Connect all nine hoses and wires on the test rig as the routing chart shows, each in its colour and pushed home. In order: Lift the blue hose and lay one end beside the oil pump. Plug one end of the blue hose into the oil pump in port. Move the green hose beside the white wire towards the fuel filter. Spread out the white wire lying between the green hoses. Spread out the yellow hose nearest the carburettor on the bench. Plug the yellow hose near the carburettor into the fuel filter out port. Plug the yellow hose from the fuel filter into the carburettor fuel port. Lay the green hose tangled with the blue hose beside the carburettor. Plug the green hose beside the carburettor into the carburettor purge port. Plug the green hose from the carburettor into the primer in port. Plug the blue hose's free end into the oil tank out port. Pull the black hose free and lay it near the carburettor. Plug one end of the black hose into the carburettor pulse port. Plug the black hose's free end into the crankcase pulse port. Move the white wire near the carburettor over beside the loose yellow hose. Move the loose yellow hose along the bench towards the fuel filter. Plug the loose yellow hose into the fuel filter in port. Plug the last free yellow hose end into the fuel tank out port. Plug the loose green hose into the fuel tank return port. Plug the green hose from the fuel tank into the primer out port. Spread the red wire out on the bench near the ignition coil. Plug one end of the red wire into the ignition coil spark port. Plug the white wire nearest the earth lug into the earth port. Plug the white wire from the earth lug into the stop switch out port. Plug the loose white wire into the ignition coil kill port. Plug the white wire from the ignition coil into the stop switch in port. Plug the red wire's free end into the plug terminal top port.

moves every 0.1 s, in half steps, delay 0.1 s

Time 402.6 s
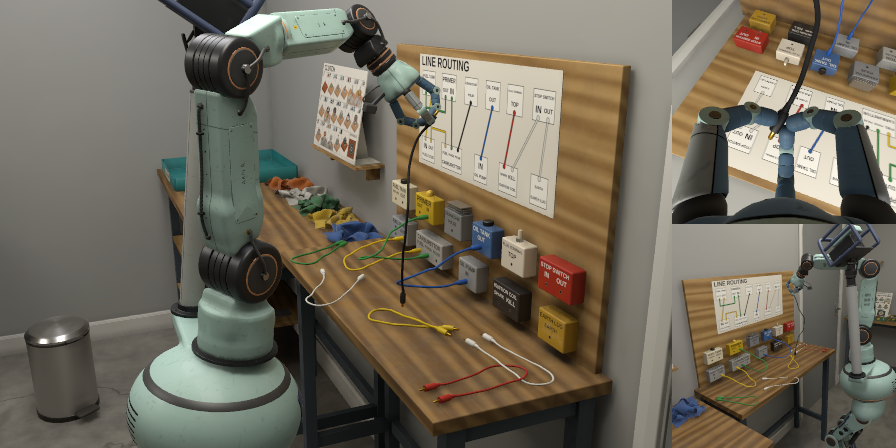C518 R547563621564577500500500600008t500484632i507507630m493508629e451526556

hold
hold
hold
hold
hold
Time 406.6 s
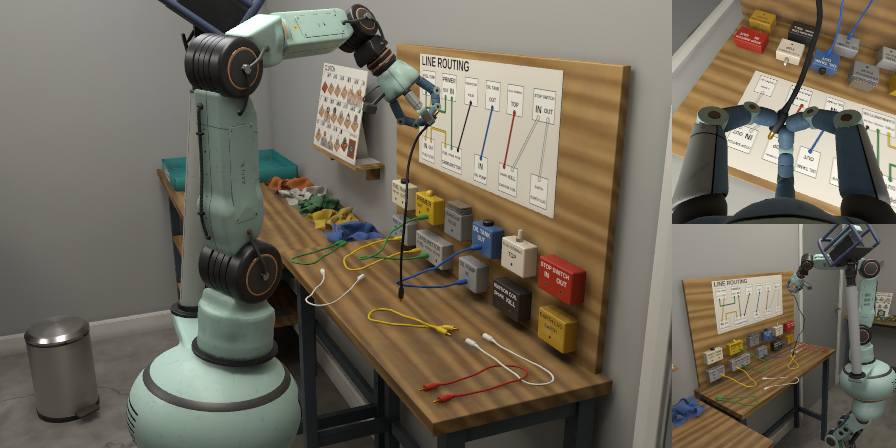C518 R547563621564577500500500600008t500484632i507507630m493507629e451526556

hold
hold
hold
hold
hold
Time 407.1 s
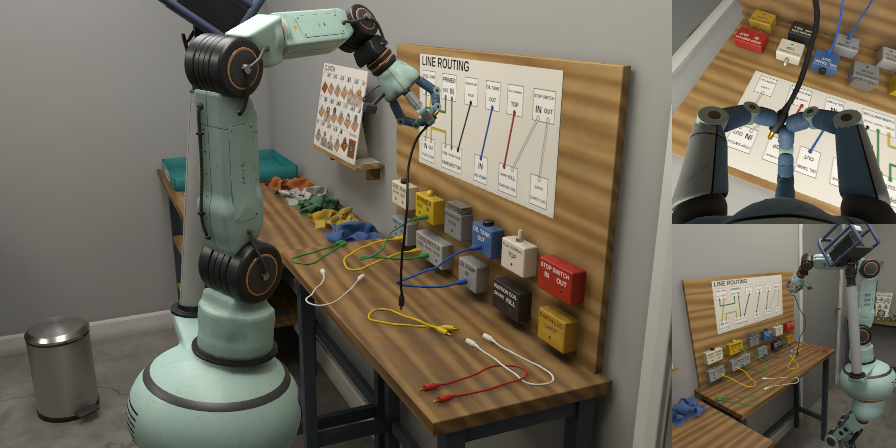C518 R547563621564577500500500600008t500484632i507507630m493507629e451526556

hold
hold
hold
Rt500509494i502492498
hold
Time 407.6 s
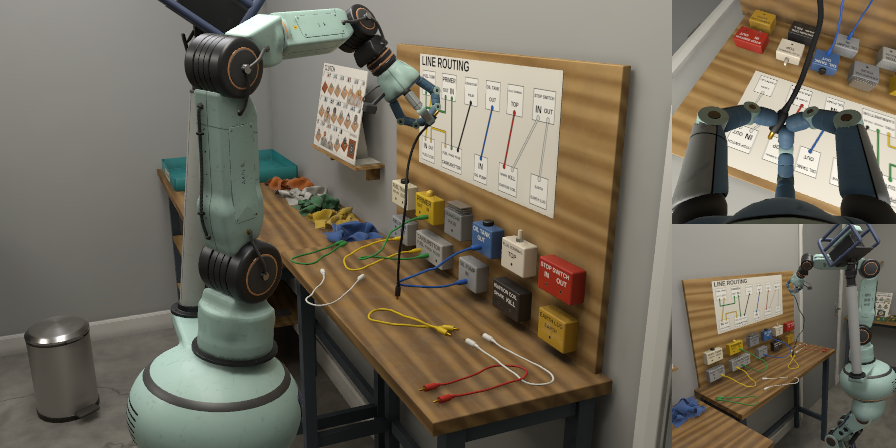C518 R547563621564577500500500600008t500484632i507507630m493507629e451526556

hold
R491494510500496500500
R480486522500494500500
R467482533500490500500
R462480540500488500500t500508495i501493498m498495500
